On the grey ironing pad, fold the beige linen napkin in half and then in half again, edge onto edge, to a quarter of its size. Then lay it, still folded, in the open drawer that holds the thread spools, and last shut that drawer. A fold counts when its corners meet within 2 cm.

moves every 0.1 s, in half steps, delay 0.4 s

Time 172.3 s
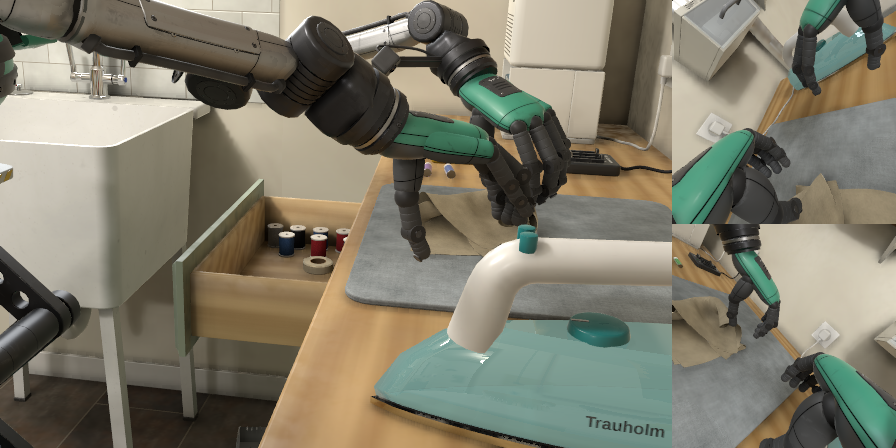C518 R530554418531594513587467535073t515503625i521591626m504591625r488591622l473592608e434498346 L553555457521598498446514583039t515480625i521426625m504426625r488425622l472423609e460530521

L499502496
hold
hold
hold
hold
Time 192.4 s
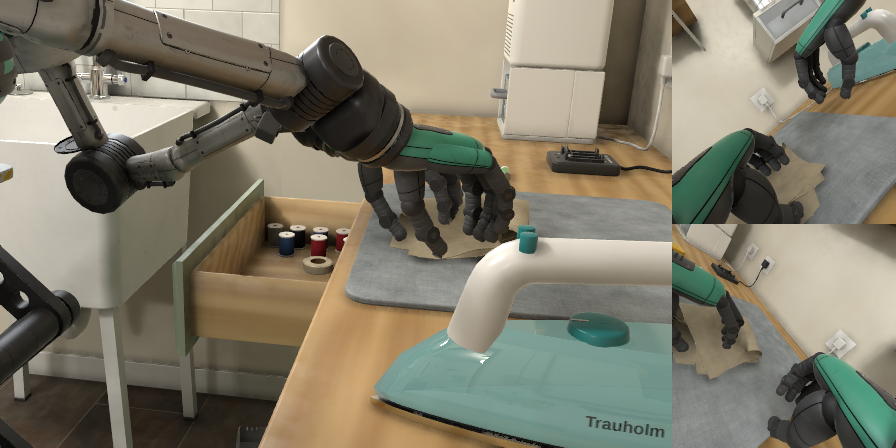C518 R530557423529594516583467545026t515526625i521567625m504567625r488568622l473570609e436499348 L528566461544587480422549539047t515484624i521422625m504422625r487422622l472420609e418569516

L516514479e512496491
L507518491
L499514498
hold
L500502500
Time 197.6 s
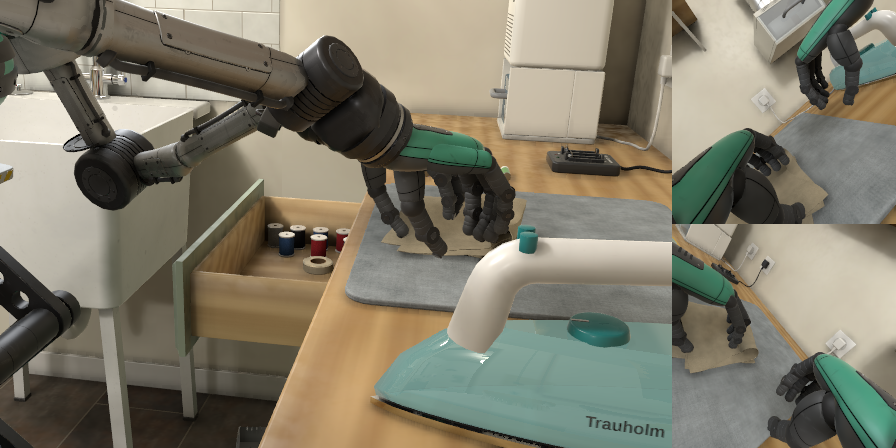C518 R530558423529594516583467545026t515526625i521567625m504567625r488568622l473570609e436499348 L529563459544588481421548537049t516486625i521422625m504422625r487422622l472420609e422568516

L505520479503488507500e523486498
L502522489e512492510
L500518496e505496513
hold
hold
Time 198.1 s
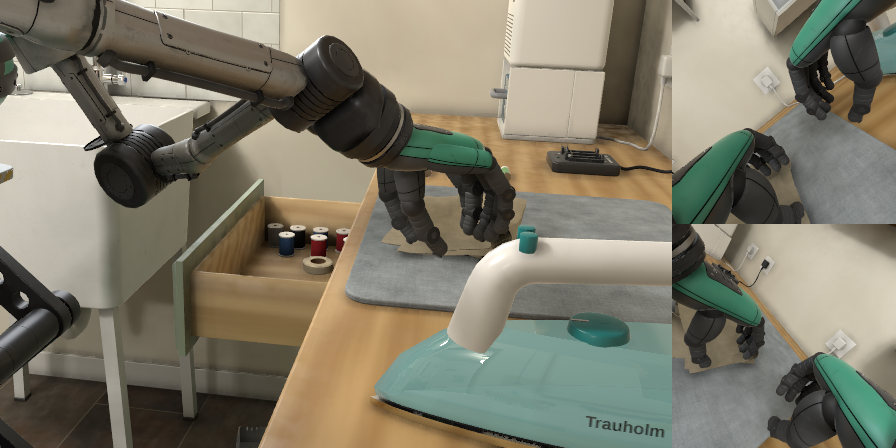C518 R530557423529594516583467545026t515526625i521567625m504567625r488568622l473570609e436499348 L532563451535593494409536518047t515485624i521422625m504422625r488422622l472420609e433564508

hold
Lt500500501
L498502501
hold
hold
hold
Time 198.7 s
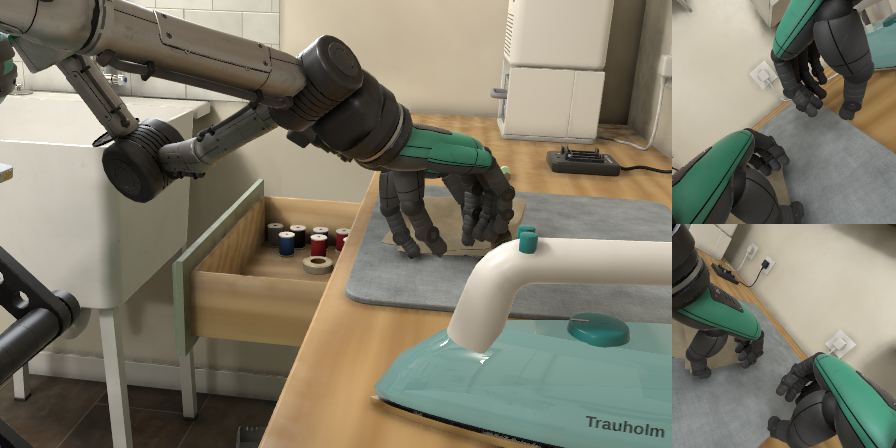C518 R530557423529594516583467545026t515526625i521567625m504567625r488568622l473570609e436499348 L532567449534594495408535517047t515484624i521422625m504422625r488422622l472420609e434563510

hold
L501504502
L498504507t500502500
L498504511
L497502514t499503500
L496502517
L494504519t498504500
L494504519
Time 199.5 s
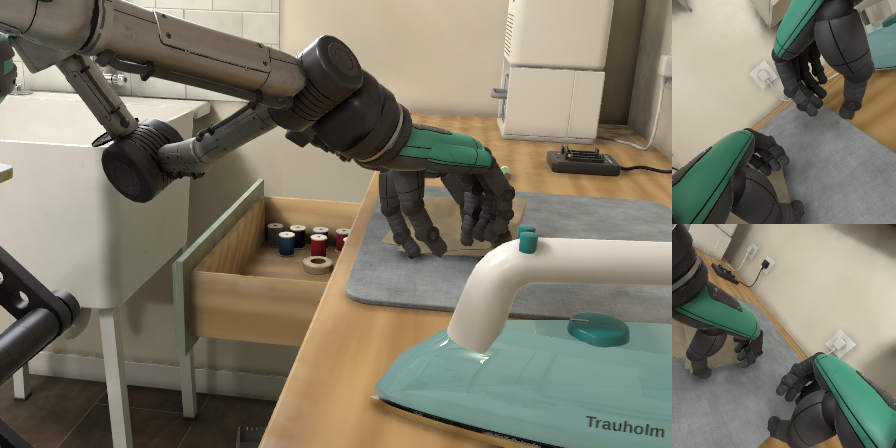C518 R530557423529594516583467545026t515526625i521567625m504567625r488568622l473570609e436499348 L532567450534594495408535517045t516482625i521422625m504422625r488422622l472420609e434563510

L496504518
L497504516t498504500
L497504514t497505500
L498504511
L499504509
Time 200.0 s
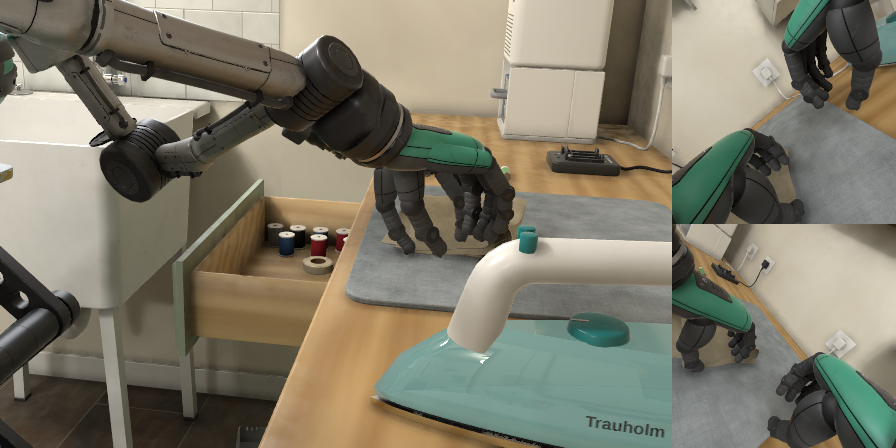C518 R530557423529594516583467545026t515526625i521567625m504567625r488568622l473570609e436499348 L530567453534594495408535517046t516483624i521422625m504422625r488422622l472420609e432563513

hold
L500504504t497505500
hold
hold
Lt497505500
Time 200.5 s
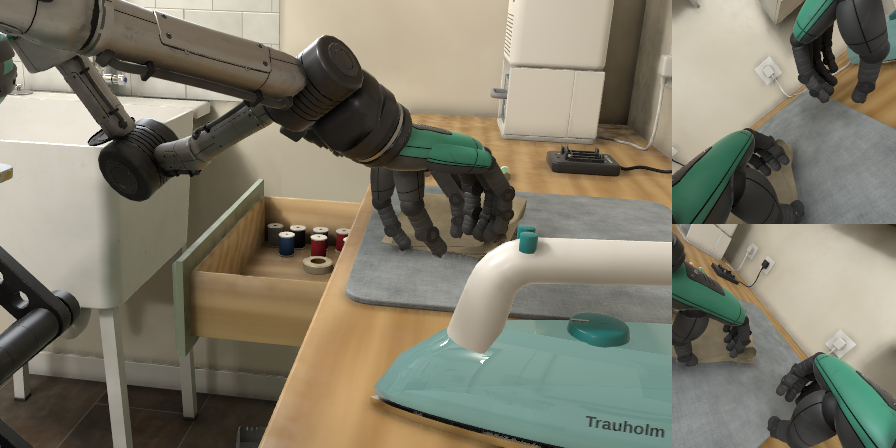C518 R530557423529594516583467545026t515526625i521567625m504567625r488568622l473570609e436499348 L530567456534594494408535517046t516483624i521422625m504422625r487422622l472420609e431564515

hold
Lt497506500i500499500m500499500r500498500l500498500
L500492500500502500500t497513500i500493500m500493500r500493500l501494500
L499474496501508502500t497515499i500493500m500492500r500492500l500492500
L499456498503518503500t498513499
L501446502505530507500t502500500i500498500m500498500l500498500
L502452506505536509500t503495501
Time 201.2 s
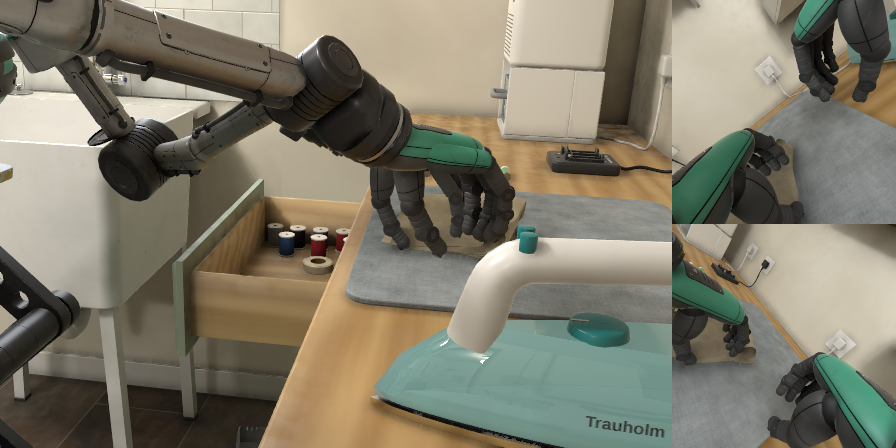C518 R530557423529594516583467545026t515526625i521567625m504567625r488568622l473570609e436499348 L530567456534594494408535517048t515485624i521421625m504421625r487421622l472419609e431564516

L503466507505538509500t502494501
L501480508507538506500
L501490508506538504500
L501498508505538502500
L503498507505538502500
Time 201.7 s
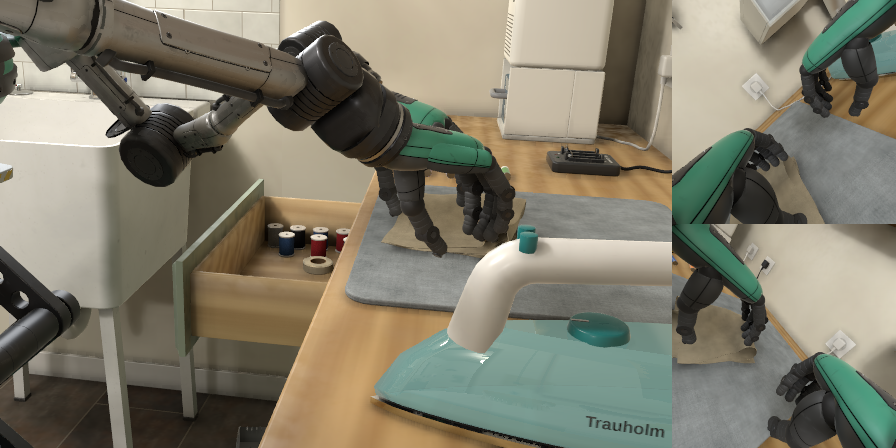C518 R530557423529594516583467545026t515526625i521567625m504567625r488568622l473570609e436499348 L529557457527596491412528538065t515495624i521415625m504414625r487414622l472412609e438559519

L503498507507538502500
L502498506508538504500
L500500506508538504500
L501500508508538504500
L501500508507538502500
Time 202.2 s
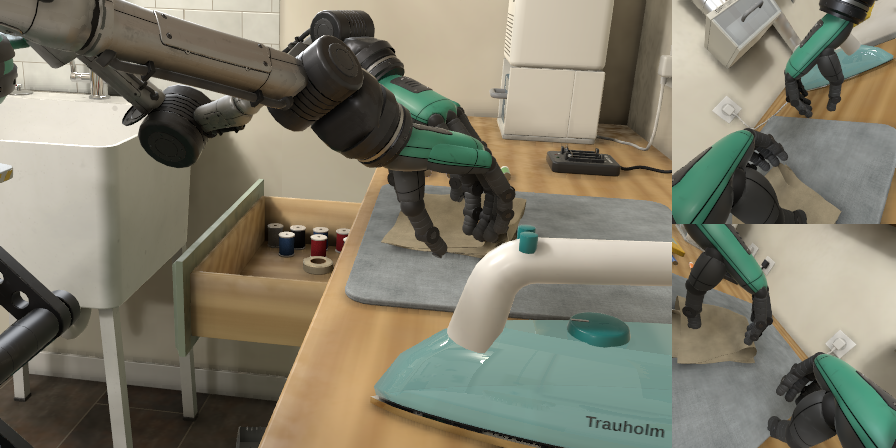C518 R530557423529594516583467545026t515526625i521567625m504567625r488568622l473570609e436499348 L530555459520597489429522567063t515493625i521415625m504414625r487414622l472412609e443553525

L502498506505538502500
L502498506508538504500
L502498506508538504500
L500498506508538504500
L500500506508538504500
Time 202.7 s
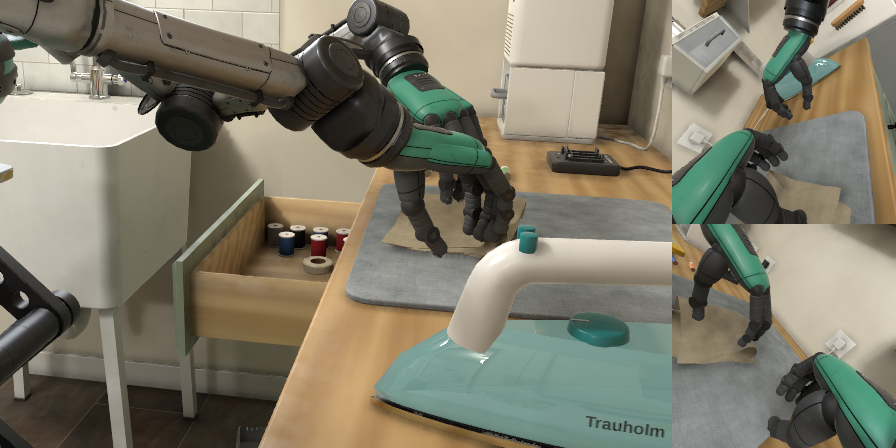C518 R530557423529594516583467545026t515526625i521567625m504567625r488568622l473570609e436499348 L530555460514598490453516587063t515493625i521415625m504414625r487414622l472412609e448547526

L500500506507538502500
L502498506507538502500
L502498506508538504500
L500498506508538504500
L500500506508538504500
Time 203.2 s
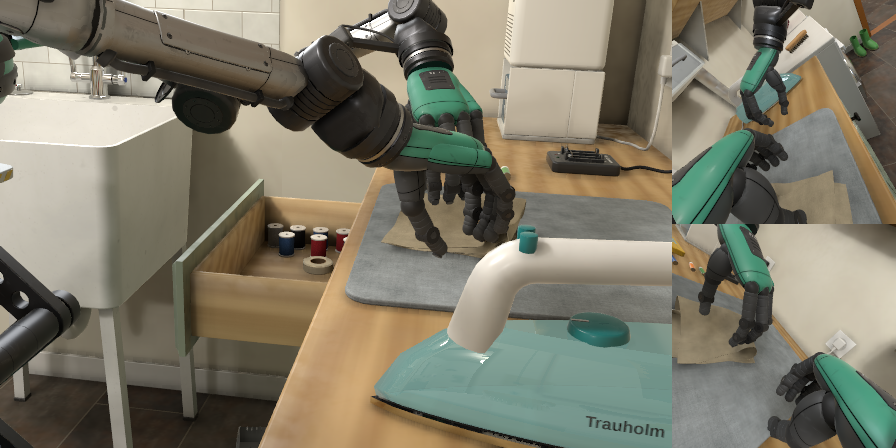C518 R530557423529594516583467545026t515526625i521567625m504567625r488568622l473570609e436499348 L530555462507599493488508599063t515493625i521415625m504414625r487414622l472412609e455539523

L500500506509538501500
L501498504507526502500
L500498500503512501500
hold
hold
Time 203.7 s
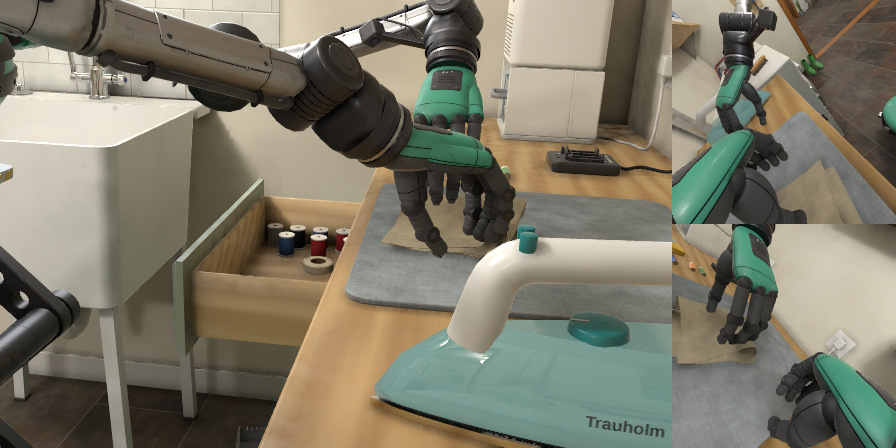C518 R530558423529594516583467545026t515526625i521567625m504567625r488568622l473570609e436499348 L530554464503600498523502597063t515493625i521415625m504414625r487414622l472412609e462530516

L482510496487498505500
L463522493473496508500
L453528494466496511500
L455526493466496511500
L462530495472496511500
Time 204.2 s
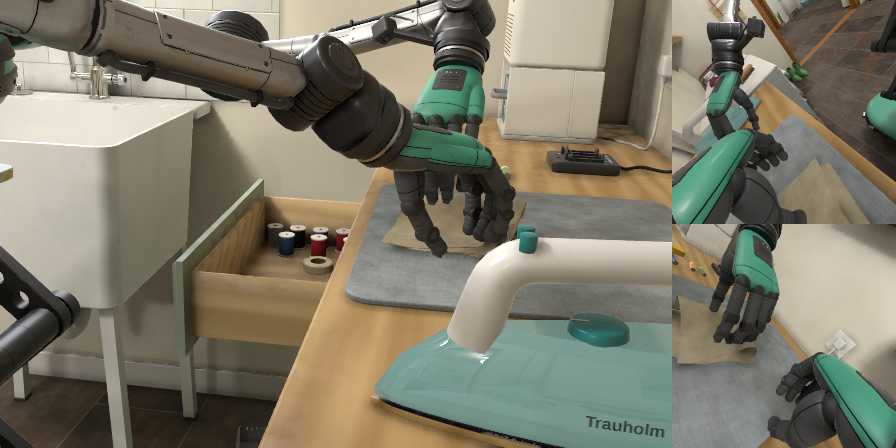C518 R530557423529594516583467545026t515526625i521567625m504567625r488568622l473570609e436499348 L530554464502600499531501595063t515493625i521415625m504414625r487414622l472412609e464526512

L470534494479498508500
L483532496
L492526496496500501500
L497516497
hold
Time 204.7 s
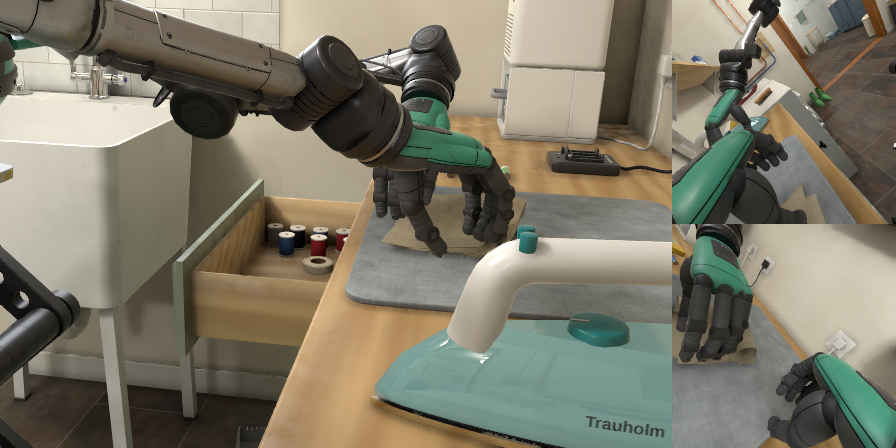C518 R530557423529594516583467545026t515526625i521567625m504567625r488568622l473570609e436499348 L519562461494596472527528592063t515493625i521415625m504414625r487414622l472412609e455541519

hold
L500504500t501499500
hold
hold
L499502498
hold
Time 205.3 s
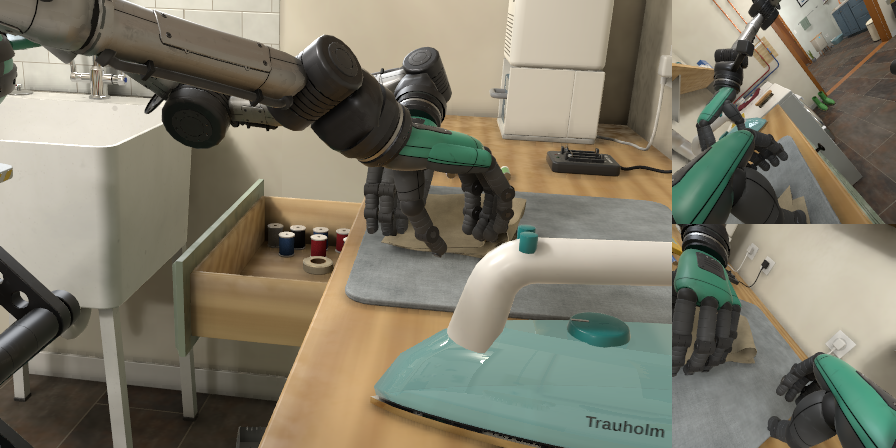C518 R530557423529594516583467545026t515526625i521567625m504567625r488568622l473570609e436499348 L517566461494595469527531591063t514492625i521415625m504414625r487414622l472412609e452544520

Lt501499500
hold
hold
Lt502499500
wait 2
L499502498
L500502494
L500502489
L501502487
L501502485t500499500
L501502485
L501502487
L501502491t499499500
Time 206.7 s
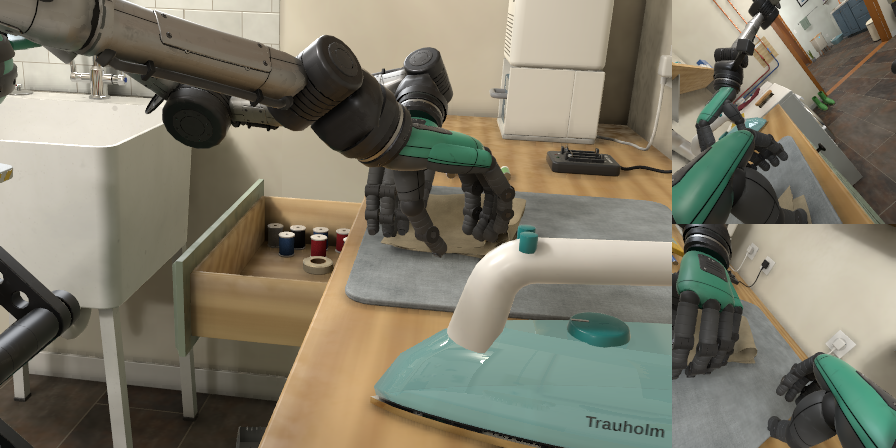C518 R530557423529594516583467545026t515526625i521567625m504567625r488568622l473570609e436499348 L518566459494595469527531591063t516492624i521415625m504414625r487414622l472412609e453544519

L500502494
Lt498499500
hold
hold
L500486500
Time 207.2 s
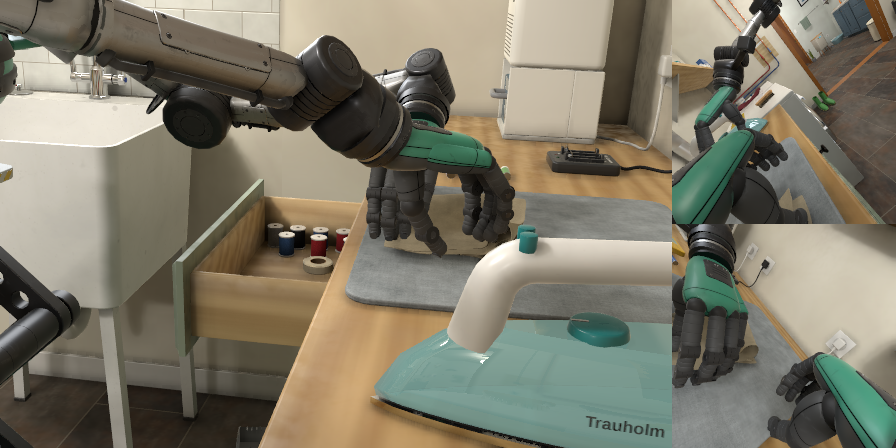C518 R530557423529594516583467545026t515526625i521567625m504567625r488568622l473570609e436499348 L518566456494595469527531591062t516492624i521415625m504414625r487414622l472412609e453544517

L504472500
L516468498
L527480492t500501500
L533498490
L529512491
L518520496
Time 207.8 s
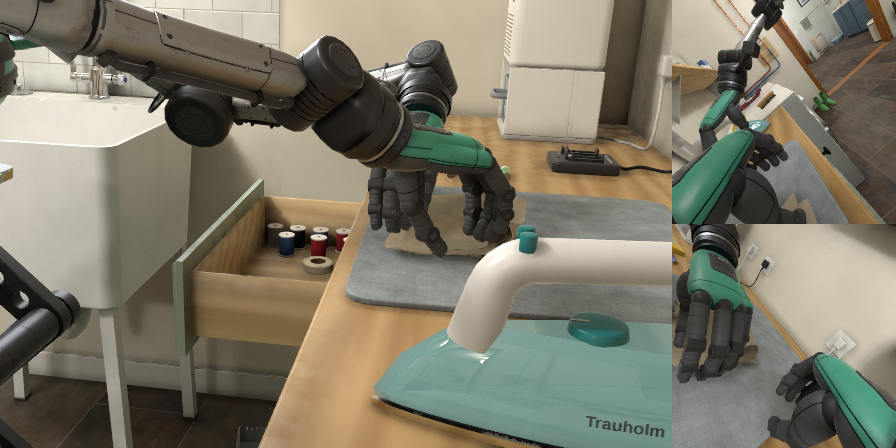C518 R530558423529594516583467545026t515526625i521567625m504567625r488568622l473570609e436499348 L518562456494595469527531591062t515491624i521415625m504414625r487414622l472412609e454543517

L506520500
L500514500
hold
hold
hold
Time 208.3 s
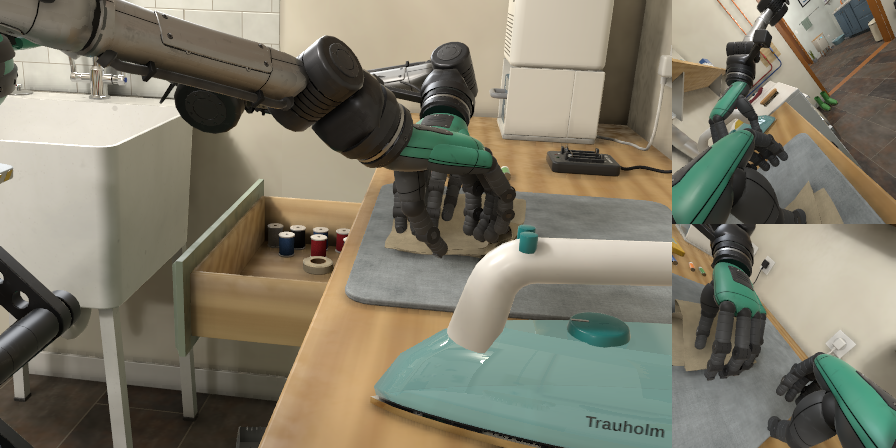C518 R530558423529594516583467545026t515526625i521567625m504567625r488568622l473570609e436499348 L525564455493595469527532591062t515492624i521415625m504414625r487414622l472412609e459537512

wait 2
L500500500
L500502500
hold
L499502503t501500500
L498502505
L497502510
L496502512
L496502517
L494502517t501502500
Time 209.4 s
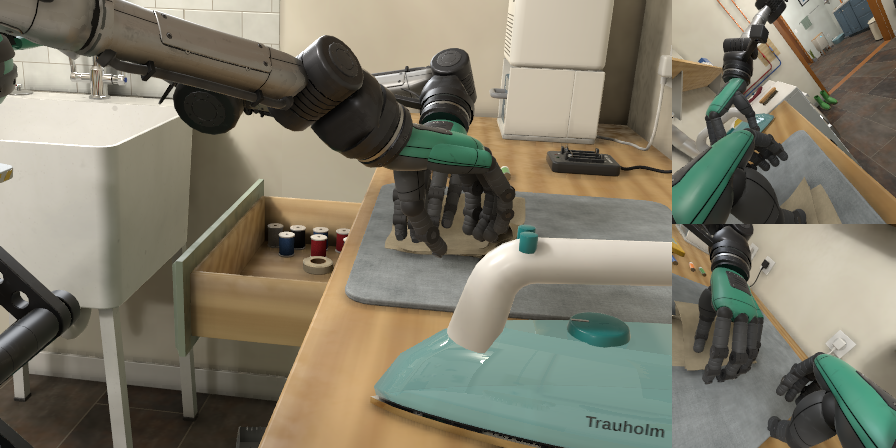C518 R530557423529594516583467545026t515526625i521567625m504567625r488568622l473570609e436499348 L525565455494595469527531591062t515492624i521415625m504414625r487414622l472412609e459537512

L496502517t501503500
L497502514
L498502511t502504500
L496502508t502505500
L498502505
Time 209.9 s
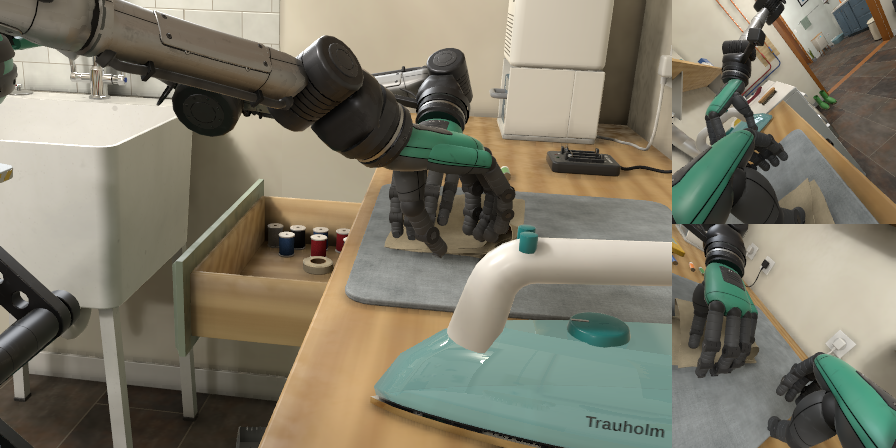C518 R530557423529594516583467545026t515526625i521567625m504567625r488568622l473570609e436499348 L524566458494595469527531591060t514490624i521415625m504414625r487414622l472412609e457539514

Lt502505500
Lt502506501
hold
L501502502
L501494502t502506500
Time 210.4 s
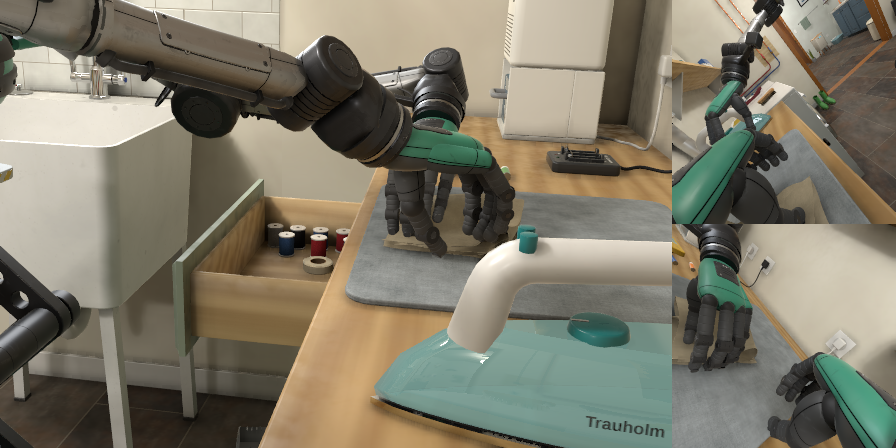C518 R530557423529594516583467545026t515526625i521567625m504567625r488568622l473570609e436499348 L523566460494595469527531591061t514490624i521415625m504414625r487414622l472412609e457540516

L501480502
L503470503506500498500t502505499
L508470504515500494500t500499499
L511478502523498493500t499496500
L514488503527498492500t498496500
